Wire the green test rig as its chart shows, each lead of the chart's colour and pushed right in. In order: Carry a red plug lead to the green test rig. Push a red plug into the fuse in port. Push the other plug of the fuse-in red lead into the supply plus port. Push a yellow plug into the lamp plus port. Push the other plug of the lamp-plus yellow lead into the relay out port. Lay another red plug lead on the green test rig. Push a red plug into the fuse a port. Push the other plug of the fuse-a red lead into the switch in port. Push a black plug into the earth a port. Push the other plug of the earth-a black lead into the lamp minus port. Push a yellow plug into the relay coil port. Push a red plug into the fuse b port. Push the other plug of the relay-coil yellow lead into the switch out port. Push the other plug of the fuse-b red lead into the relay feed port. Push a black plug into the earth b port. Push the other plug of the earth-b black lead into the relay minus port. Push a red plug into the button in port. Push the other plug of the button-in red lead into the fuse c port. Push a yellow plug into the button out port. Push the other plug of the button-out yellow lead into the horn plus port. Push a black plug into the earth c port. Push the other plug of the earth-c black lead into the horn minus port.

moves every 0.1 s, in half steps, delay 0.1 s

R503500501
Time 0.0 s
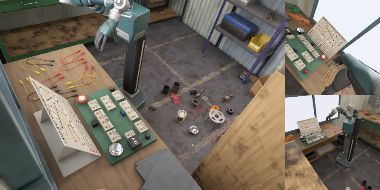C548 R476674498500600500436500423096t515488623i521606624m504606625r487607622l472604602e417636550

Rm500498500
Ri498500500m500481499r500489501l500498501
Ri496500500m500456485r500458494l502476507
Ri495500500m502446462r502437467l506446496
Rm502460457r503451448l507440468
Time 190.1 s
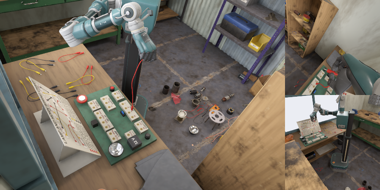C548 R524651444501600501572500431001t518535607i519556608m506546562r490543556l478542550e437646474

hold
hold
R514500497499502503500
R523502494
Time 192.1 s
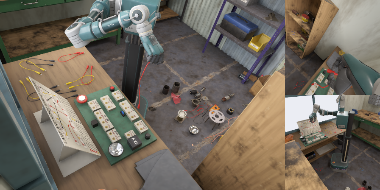C548 R532652442500600500571500430001t518535607i519556608m506546562r490543556l478542550e444645471

R503500501
hold
hold
hold
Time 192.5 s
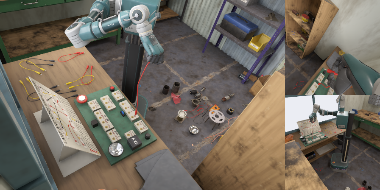C548 R532652442500600500571500430001t518535607i519556608m506546562r490543556l478542550e444645471

hold
hold
hold
hold
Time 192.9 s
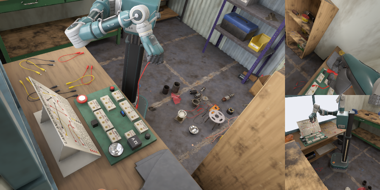C548 R532652442500600500571500430001t518535607i519556608m506546562r490543556l478542550e444645471

hold
hold
hold
hold
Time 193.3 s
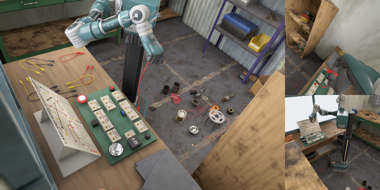C548 R532652442500600500571500430001t518535607i519556608m506546562r490543556l478542550e444645471

hold
hold
hold
hold
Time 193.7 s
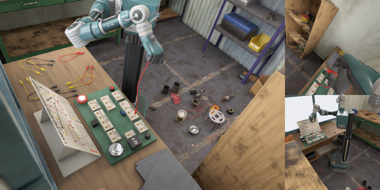C548 R532652442500600500571500430001t518535607i519556608m506546562r490543556l478542550e444645471

hold
hold
hold
hold
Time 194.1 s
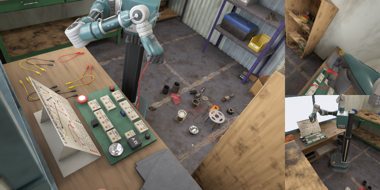C548 R532652442500600500571500430001t518535607i519556608m506546562r490543556l478542550e444645471

hold
hold
hold
hold
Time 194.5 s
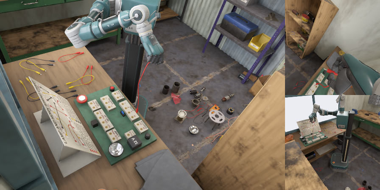C548 R532652442500600500571500430001t518535607i519556608m506546562r490543556l478542550e444645471

hold
hold
hold
hold
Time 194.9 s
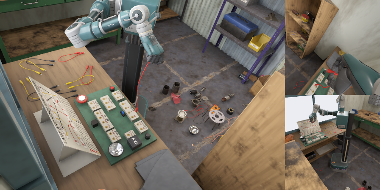C548 R532652442500600500571500430001t518535607i519556608m506546562r490543556l478542550e444645471

hold
hold
hold
hold
